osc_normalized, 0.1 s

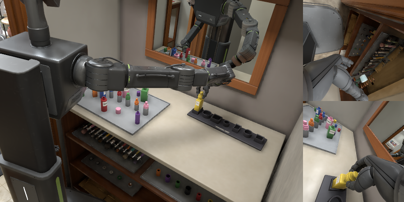R 538 -532 938, -4 6 -100, 69 72 2, 21, tips 12 22 105, 20 55 106, 5 55 105, -9 36 47, -18 35 43. L 147 114 714, 64 -73 22, -5 25 97, 81, tips 13 10 103, 18 -89 104, 3 -90 105, -11 -90 102, -24 -88 86. Base. Camera -605 -594 1621, 80 23 -56, 32 -94 8

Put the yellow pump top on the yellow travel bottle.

[-0.002, -0.001, 0.000, 0.000, 0.000, -0.207, 0.86, 0.000, 0.000, 0.000, 0.000, 0.000, 0.000, 0.000, 0.000, 0.000, 0.000, 0.000, 0.000, 0.000, 0.000, 0.000, 0.000, 0.000, 0.000, 0.000, 0.000, 0.000, -1.00, 0.000, 0.000, 0.000, 0.000, 0.000, 0.000, 0.000, 0.000, 0.000, 0.000, 0.000, 0.000, 0.000, 0.000, 0.000, 0.000, 0.000, 0.000]
